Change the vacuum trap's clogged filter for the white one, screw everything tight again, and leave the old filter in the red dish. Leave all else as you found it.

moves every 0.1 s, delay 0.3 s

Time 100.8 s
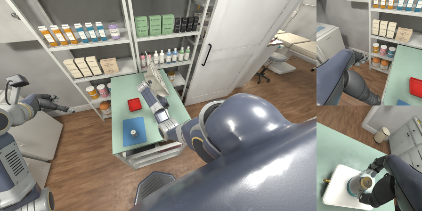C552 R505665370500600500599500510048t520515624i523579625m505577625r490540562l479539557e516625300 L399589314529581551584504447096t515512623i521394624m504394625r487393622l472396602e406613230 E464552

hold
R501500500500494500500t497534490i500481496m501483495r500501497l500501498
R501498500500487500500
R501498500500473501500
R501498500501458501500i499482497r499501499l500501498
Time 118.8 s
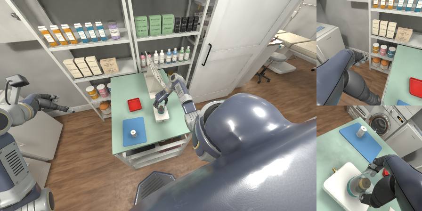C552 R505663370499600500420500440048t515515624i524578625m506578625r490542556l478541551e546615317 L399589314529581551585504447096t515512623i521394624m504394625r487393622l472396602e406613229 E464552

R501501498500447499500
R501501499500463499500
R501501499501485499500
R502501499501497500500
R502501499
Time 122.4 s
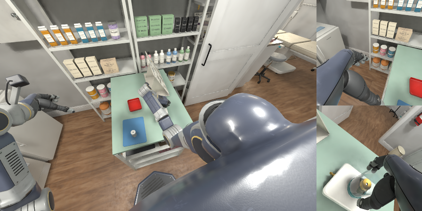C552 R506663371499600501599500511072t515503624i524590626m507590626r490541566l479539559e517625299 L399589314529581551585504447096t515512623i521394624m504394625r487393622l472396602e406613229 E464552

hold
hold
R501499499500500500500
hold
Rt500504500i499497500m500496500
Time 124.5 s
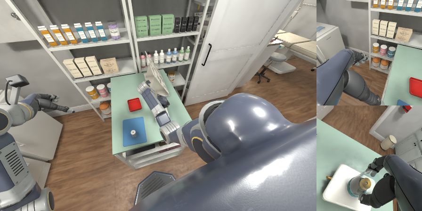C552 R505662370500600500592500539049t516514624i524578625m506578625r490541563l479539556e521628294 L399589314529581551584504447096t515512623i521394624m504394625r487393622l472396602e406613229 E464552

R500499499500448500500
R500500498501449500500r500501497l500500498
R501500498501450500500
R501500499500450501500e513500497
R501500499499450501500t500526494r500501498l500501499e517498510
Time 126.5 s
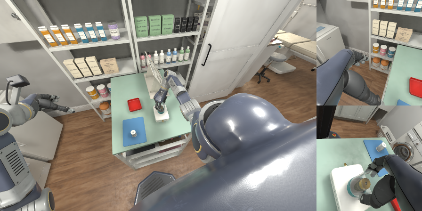C552 R505662371500600500469500405048t516514624i524578625m506578625r490543556l478541551e537604328 L399589314529581551585504447096t515512623i521394624m504394625r487393622l472396602e406614229 E464552

R501496499t499527495l500501500
R501495499
R501495499
R500496499500500500500
hold
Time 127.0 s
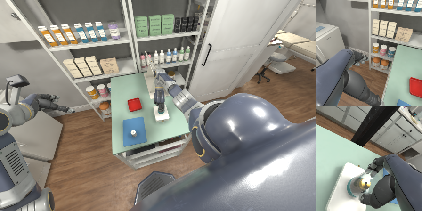C552 R505662370500600500502500400048t514514624i524577625m506578625r490543556l478542551e532600330 L399589314529581551584504447096t515512623i521394624m504394625r487393622l472396602e406613229 E464552

Rt503527494i498488498m501486496
hold
hold
R501499497
R501498497
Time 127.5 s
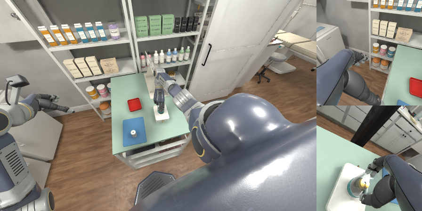C552 R505661370500600500502500400048t513514624i524577625m507578625r489543556l478542551e532600330 L399589314529581551584504447096t515512623i521394624m504394625r487393622l472396602e406613229 E464552

R501498497t504527494
hold
hold
R500487499500503500500e512489507
R500475499500508500500e524482511
R502466498500517500500e529483508
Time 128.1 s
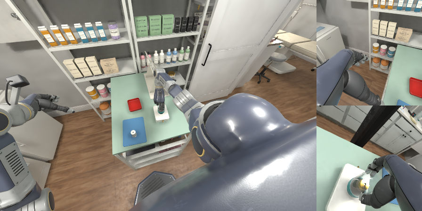C552 R505661370500600500502500400048t515514624i524577625m507578625r489543556l478542551e533601330 L399589314529581551584504447096t515512623i521394624m504394625r487393622l472396602e406613229 E464552

R505462498500526501500e533489502
R518468498500533501500e545494495
R533478497500537500500e556495487
R544489496499538500500e557501477
R549497496499537501500e549510469
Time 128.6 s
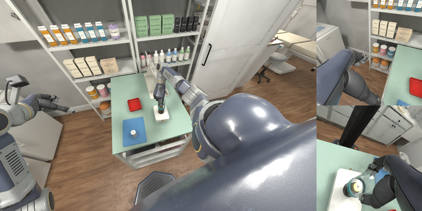C552 R507646370500600501472501404048t515514624i524577625m507578625r489543556l478542551e552595331 L399589314529581551584504447096t515512623i521394624m504394625r487393622l472396602e406614229 E464552

R550501496500536501500e540516464
R547505497500537500500e532518461
R538518497500541500500e522525457
R527532497500543500500
R514542498500541500500
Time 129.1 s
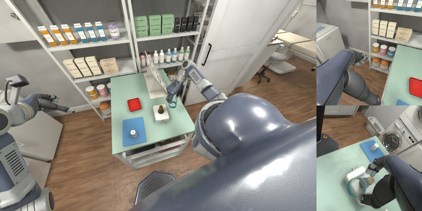C552 R531642369500600500416500446048t515514624i524577625m507578625r489543556l478542551e578600314 L399588314529581551584504447096t515512623i521394624m504394625r487393622l472396602e405613229 E464552

R504546499500535500500
R500544499500523499500
R499539498501511499500
R499528498501504499500
R500517498
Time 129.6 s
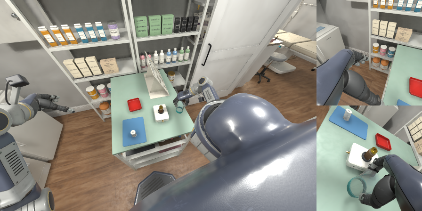C552 R541665369499600499402500519048t515514624i524577625m507578625r489543556l478542551e577617293 L399589314529581551584504447096t515512623i521394624m504394625r487393622l472396602e405613229 E464552

R500507498
hold
R500500499
R500500499500500500500
Rt502521497i499491499m500490498
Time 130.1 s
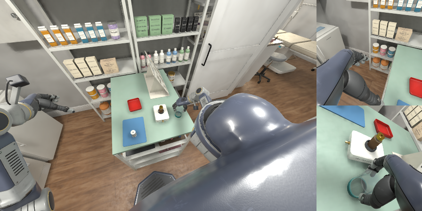C552 R541674369500600500403500522048t515514624i524577625m507578625r489543556l478542551e574620291 L399589314529581551584504447096t515512623i521394624m504394625r487393622l472396602e405613229 E464552

Rt501507500i499497500m500496500
Rt500499500i500501500m500501500
R500500499t500498500i500502500m500502500
Rt500497500i500503500m500503500
Rt500497500i500504500m500504500
Rt500490500i500511500m500511500r500498504l501498502
Rt500490500i500512500m500512500r500499504l500499503
Ri500509500r500498507l501498505
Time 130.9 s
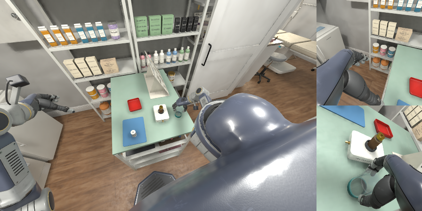C552 R541675369500600500403500522056t515510624i524581625m507581626r489543556l478542551e574620291 L399589314529581551584504447096t515512623i521394624m504394625r487393622l472396602e405613229 E464552

Rl501499503
Rr500500504l501498503
Rr500500502l501499503
R500496499500501500500r500500502
R500486499500506500500t500501500r500500502
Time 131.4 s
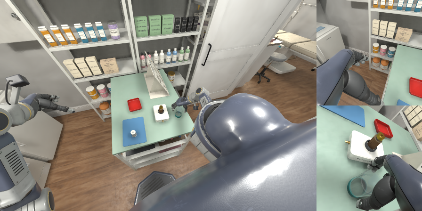C552 R541675369500600500403500522078t515500624i524593626m507593626r490541564l479539557e574620291 L399589314529581551584504447096t515512623i521394624m504394625r487393622l472396602e405613229 E464552

R500476499500513500500l500500501
R499466498500527500500
R497460498501541500500e471524472
R491463499501548500500e447530476
R484472499500549500500e443524483
R475485499499547500500
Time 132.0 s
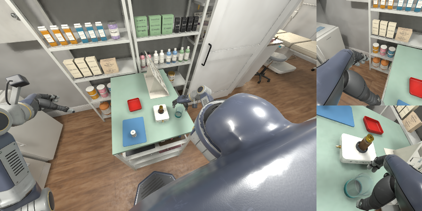C552 R541663369500600500414500551077t515500624i524593626m507593626r490541566l479538559e569626282 L399589314529581551584504447096t515512623i521394624m504394625r487393622l472396602e405613229 E464552

R468495500499545500500
R465499500500542499500
R464501500500540499500
R464502500500540500500
R464501501500540500500
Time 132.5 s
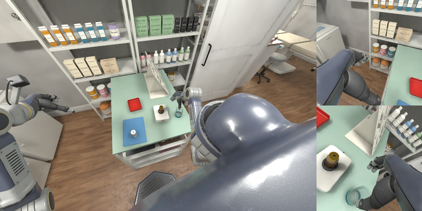C552 R530653370499600499486501599077t515500624i524593626m507593626r490541566l479538559e548634275 L399589314529581551585504447096t515512623i521394624m504394625r487393622l472396602e406614229 E464552

R465500502500540500500
R470500501501535499500
R477499500501526500500e485487537
R487499499500515501500
hold
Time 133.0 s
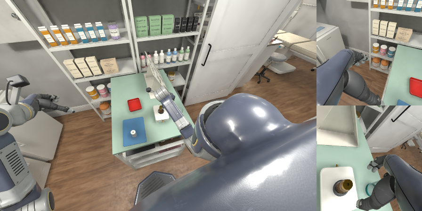C552 R510653370500600500558500582077t515500624i524593626m507593626r490541566l479538559e543629295 L399589314528581551585504447096t515512623i521394624m504394625r487393622l472396602e406614229 E464552

hold
hold
hold
hold
R499500500
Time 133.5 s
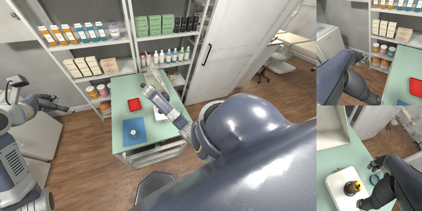C552 R505653370500600500572500569077t515500624i524593626m507593626r490541566l479538559e541627301 L399589314529581551584504447096t515512623i521394624m504394625r487393622l472396602e406613229 E464552

R500500501
R500500500
hold
hold
R501502499500513500500t500503500i500498500m499498500
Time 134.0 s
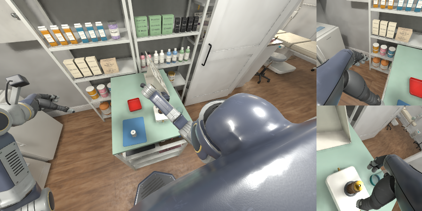C552 R505654370500600500572500569077t515500624i524593626m507593626r490541566l479538559e541627301 L399589314529581551584504447096t515512623i521394624m504394625r487393622l472396602e406613229 E464552

R501505499500525500500t500511500i500490500m499489500
R500504499500525499500t500512500i500489500m500488500
R500503499500520499500t500512500i500489500m500488500
R500502499500518500500t500503500i500499500m500498500l500501500
R501502499500518501500t500511499i499495500m500495499r500500498l500501499e479497502
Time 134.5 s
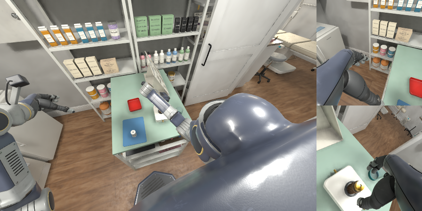C552 R505655370500600500588500547060t515509624i524584626m506584626r490541566l479538559e536625305 L399589314529581551585504447096t515512623i521394624m504394625r487393622l472396602e406613229 E464552

R501502500501518500500t500499500i500499500m500499500r500499500l500500501e467501493
R501504498500518500500t500508499i500493499m500494499r500500499l501500500e462500490
R501505498500521500500t500498500i500498500m500499500r500500501l501500501e460495494
R501507499500526499500e460489500
R500509499500528499500e464484506
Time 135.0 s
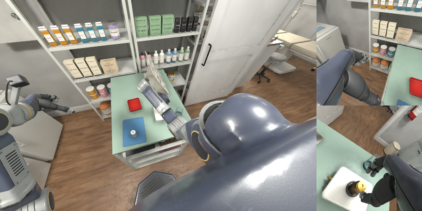C552 R505657371500600500599500514045t515517624i524578625m506577625r490540565l478539559e522624304 L399589314529581551585504447096t515512623i521394624m504394625r487393622l472396602e406613229 E464552

R500511498500528500500i500501500m500501500e472481510
R501514498500527500500e482481514
R501512499500520500500
R501505499
hold
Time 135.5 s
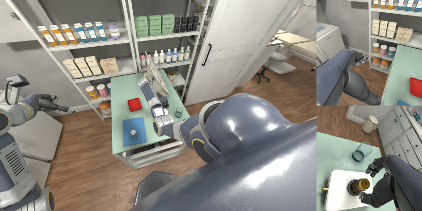C552 R505664370501600500592499460046t515516624i523577626m506577625r490540566l479539560e506616307 L399589314529581551585504447096t515512623i521394624m504394625r487393622l472396602e406613229 E464552

R501499499
hold
hold
hold
hold
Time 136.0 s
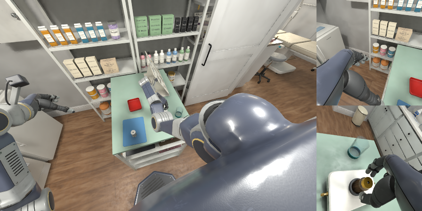C552 R505665370501600500590499457046t515516624i524577625m506577625r490540566l479539560e505614309 L399589314529581551584504447096t515512623i521394624m504394625r487393622l472396602e406613229 E464552

R502498498
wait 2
R500500499
hold
Rt500504500i500496500m500496500
R501499499t500505500i500495500
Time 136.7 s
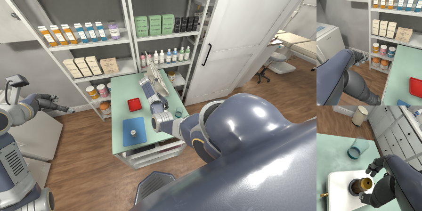C552 R505664370501600500590499457046t515516624i524577625m506577625r490540566l479539560e505615309 L399589314529581551584504447096t515512623i521394624m504394625r487393622l472396602e406613229 E464552

Ri500495500m500495500
Rt500504500i500495500m500495500
Rt500503500i500495500m500496500
Rt500503500i500495500m500496500
Rt500503500i500495500m500496500
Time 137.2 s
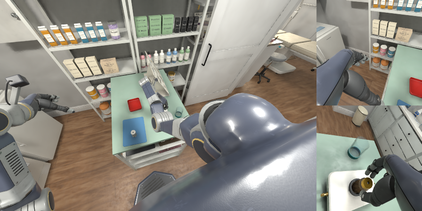C552 R505664370501600500590499457035t515521624i523572626m506572625r490540566l479539560e505614308 L399589314529581551584504447096t515512623i521394624m504394625r487393622l472396602e406613229 E464552

Rt500503500i500495500m500496500
Rt500504500i500494500m500496500
Rt500504500i500494500m500496500
Rt500499500i500499499m500495500
R500499499500493500500t500503500i500497499m500499500
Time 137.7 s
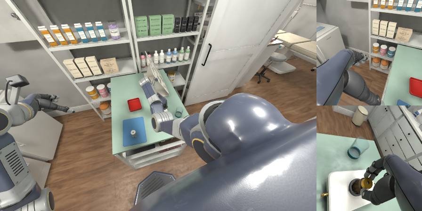C552 R505664370501600500590499457024t515526624i524564626m506565625r490540566l479539560e505614308 L399589314529581551584504447096t515512623i521394624m504394625r487393622l472396602e406613229 E464552

R500499499500483501500t500509498i499494498m500497498r500500498l500500498
R500500499501467501500t500512497i499493498m500497498r500500497
R500500499501454500500m500496498l501500497
R500499499500449500500t501512497i499492498m500494498r500500497
R500499499500448500500t501513497i499491498r500500497l501501497
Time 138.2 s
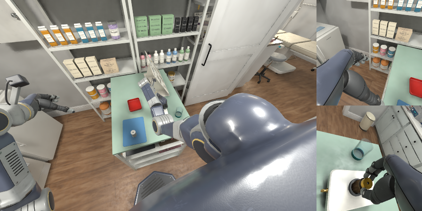C552 R505664370500600500598500483021t515527624i524563625m506564625r490540564l479539558e508620302 L399589314529581551584504447096t515512623i521394624m504394625r487393622l472396602e406613229 E464552

R500500499500447500500t501515496m500493497
R500500499500447500500t501516496i498490497r500500497l500500498
R500500498500447500500l500500498
R500500498500448500500r500501497l500500498
R501500498500449500500
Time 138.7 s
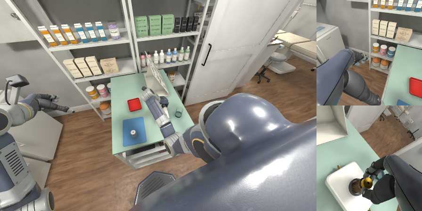C552 R505664371500600500568500573020t516528624i525562626m506563625r490540560l479540555e524632284 L399588314529581551584504447096t515512623i521394624m504394625r487393622l472396602e406613229 E464552

R501500499500450501500r500501498l500501498e515502487
R501500499500451501500e514500498
R501500499500452501500e513499509
R501500499500451501500r500501499l500501499e513498520
R502500499500449500500
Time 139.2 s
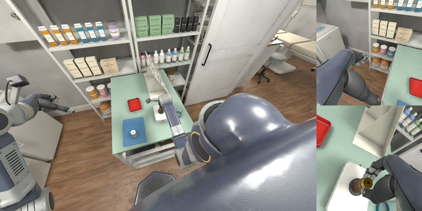C552 R505664370500600500478501597020t515528624i524563626m506564625r490541557l478541552e535635274 L399589314529581551584504447096t515512623i521394624m504394625r487393622l472396602e406614229 E464552

R502500499500447500500
R501500499500447500500
R501500499499447500500
R502500499499447500500
R502500499499447500500
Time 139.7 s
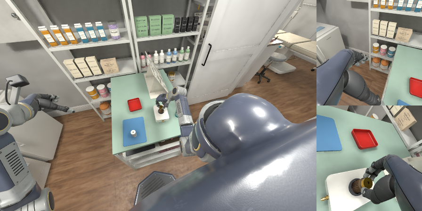C552 R505664370501600501407500536020t515528624i524562626m506563625r490542556l478542551e540631290 L399589314529581551584504447096t515512623i521394624m504394625r487393622l472396602e406613229 E464552

R501500499500448500500
R501500499500448500500
R501500499499447500500
R501500500499447499500
R501500500500448500500
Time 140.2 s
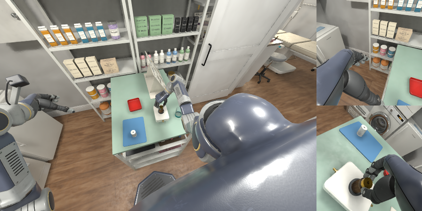C552 R505664370500600501419500441020t515528624i524562626m506563624r490542556l478542551e542617316 L399589314529581551585504447096t515512623i521394624m504394625r487393622l472396602e406613229 E464552

R501500499501448500500
R501500499501448500500
R501500500500463499500
R500500500500485499500
hold
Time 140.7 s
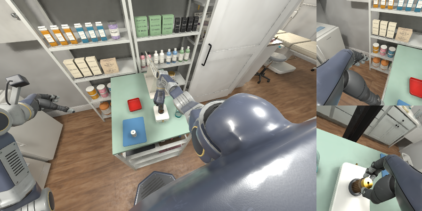C552 R505664370499600500506500400020t515528624i524562626m506563624r490542556l478542551e530601330 L399589314529581551585504447096t515512623i521394624m504394625r487393622l472396602e406613229 E464552

Rt503515496i498489497r499501500
Rt502514496i498490497m500494498
Rt501506499i499496499m500497500r500501500
Rt500499500i500501500m500501500r501499500
R501500499501505500500t500498500i500502500m500502500
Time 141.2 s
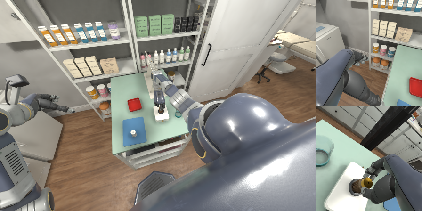C552 R505664370500600499520499402021t515528624i524563626m506564625r490543556l478542551e528600330 L399589314529581551584504447096t515512623i521394624m504394625r487393622l472396602e406613229 E464552

R501500499501512500500t500497500i500502500m500503500
R501500499500526500500t500496500i500503500m500503500
R500500499500542500500t500491500i500512499m500509500r500499502l500500502e520510494
R500499498500550500500t500493500i499512499r500499506l500499503
R501499497500552500500t500496500i499507499r499499505l501498506
R501499498501553500500l500499503
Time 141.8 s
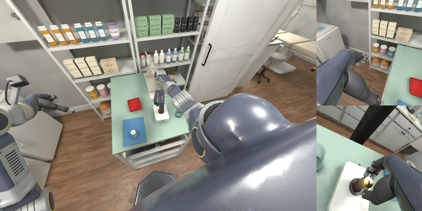C552 R505664370500600500480500402032t515522624i525569626m506570625r491541557l478542551e534603328 L399589314529581551584504447096t515512623i521394624m504394625r487393622l472396602e406613229 E464552

R500499498501553500500i500499500r500500502
R500499498500553500500r500500502l500500502
R500499498500552501500r500500502
R500500499500552500500r500500502
R500500499500553500500r500500502l500500502
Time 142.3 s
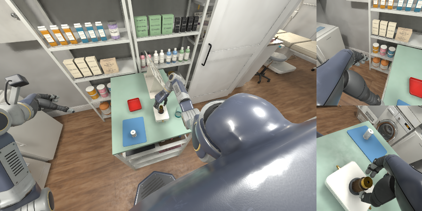C552 R505664370500600500403500474042t515518624i524576625m506575625r490540563l478540557e543621310 L399588314529581551584504447096t515512623i521394624m504394625r487393622l472396602e405613229 E464552

R500499499500553500500r500500502
R500499498500552500500
R499499498500551500500l501499501
R499500499500550499500
R499500499501549499500
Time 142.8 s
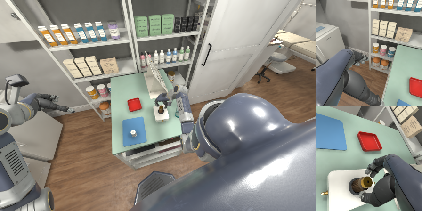C552 R505664370500600499420500560042t515518624i524576625m506575625r490540566l478540559e539633284 L399588314529581551584504447096t515512623i521394624m504394625r487393622l472396602e406613229 E464552

R498500499501548499500e489501488
R498500499500548500500e485499499
R498500499500549500500
R499500499500550499500
R499499500500552499500
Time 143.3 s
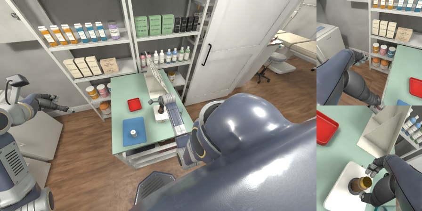C552 R505664370499600500502500600042t515518624i524576625m506575625r490540566l479539560e534635274 L399589314529581551584504447096t515512623i521394624m504394625r487393622l472396602e406613229 E464552

R499499500499553499500
R499499499499553499500
R499499499499552499500
R499499499499552499500
R499499498499553500500
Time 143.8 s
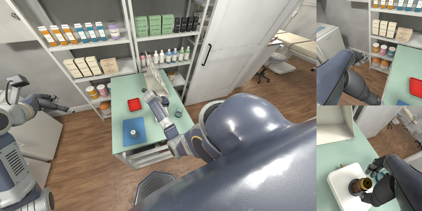C552 R506665371499600501590500544042t515518624i524576625m506575625r490540566l479539560e523631289 L399589314529581551585504447096t515512623i521394624m504394625r487393622l472396602e406613229 E464552

R499498498499553500500
R499498498499544500500
R500498499499523500500
R501499499500506500500
R501499498
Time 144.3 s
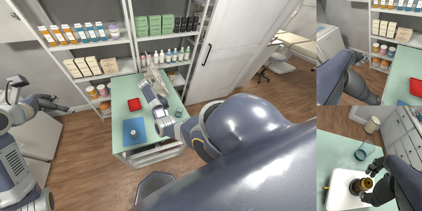C552 R505664370500600500592500461042t515518624i524576625m506575625r490540566l479539560e508616308 L399589314529581551585504447096t515512623i521394624m504394625r487393622l472396602e406613229 E464552

hold
R500499499500500500500
hold
hold
Rt500505500i500496500m500495500
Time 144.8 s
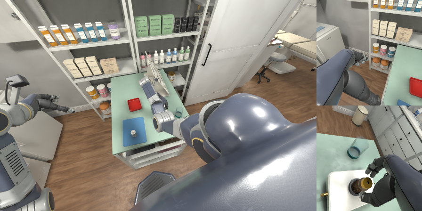C552 R505664370500600500590500456042t515518624i524576625m506575625r490540566l479539560e507615309 L399589314529581551584504447096t515512623i521394624m504394625r487393622l472396602e406613229 E464552

hold
Rt500505500i500495500m500495500
Rt500504500i500496500m500495500
Rt500504500i500496500m500495500
Rt500504500i500496500m500495500
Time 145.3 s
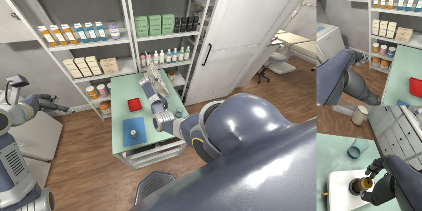C552 R505664370500600500590500456033t515523624i524571625m506570625r490540566l479539560e507615309 L399589314529581551584504447096t515512623i521394624m504394625r487393622l472396602e406613229 E464552

Rt500504500i500496500m500495500
Rt500504500i500496500m500495500
R501499499500497500500t500499500i500496500m500501500
R501499499500490500500i500495500m500501499
R501500499500479500500t500507498i499499499m500496498
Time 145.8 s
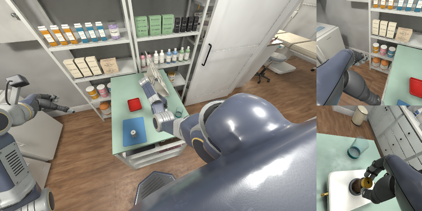C552 R505664370500600500590500456023t515527625i524565625m506565626r490540566l479539560e507615309 L399589314529581551584504447096t515512623i521394624m504394625r487393622l472396602e406613229 E464552

R501500499500463500500t500513497i499497499m500493498r500500497l500500498
R500499499500452500500t500512498l501500497
R500499499500448500500t500512497i500495498r500500497
R501500499500447500500t500513496i499494498m499492497r500500497l501501497
R501500499500448500500t500514496i499494498r500500497
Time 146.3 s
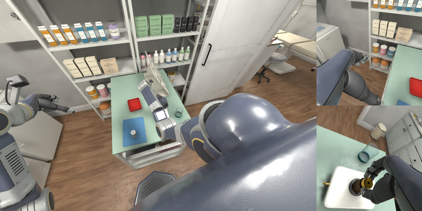C552 R505664370500600500600500508021t516528624i523564625m507564625r490540564l479539558e514624299 L399589314529581551584504447096t515512623i521394624m504394625r487393622l472396602e406613229 E464552

R501500499500448501500t500516495i499494498m500491497r500500497l500500498
R501500499500447501500r500500497l500500498
R501499499501448500500m500492497l500500498
R501500499501449500500r500501497l500501498
R501500499500450500500e514502490
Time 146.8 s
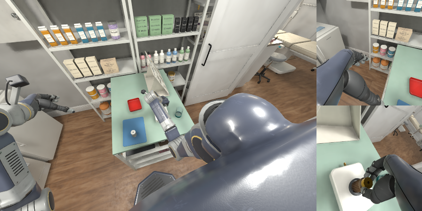C552 R505664370500600499546501589020t516528624i524564625m506564625r490540560l479540554e530634280 L399589314529581551584504447096t515512623i521394624m504394625r487393622l472396602e406613229 E464552

R501500499500450501500e515500502
R501500499500450501500t499515496i499493498m500491497r499501499l500501499
R501500500500449501500e510496524
R501500500499448501500
R502500499499447500500i499494499r500502499
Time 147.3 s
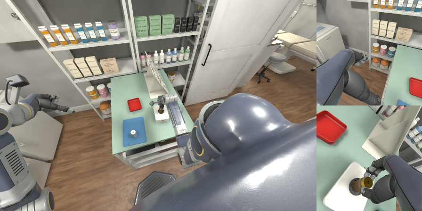C552 R505664370501600500445500584020t515529624i524564625m506564625r490541557l478541552e537635276 L399589314529581551584504447096t515512623i521394624m504394625r487393622l472396602e406613229 E464552

R501500499500447500500
R501500500500447501500
R501500499499447501500
R501500499499448500500
R501500499499448499500
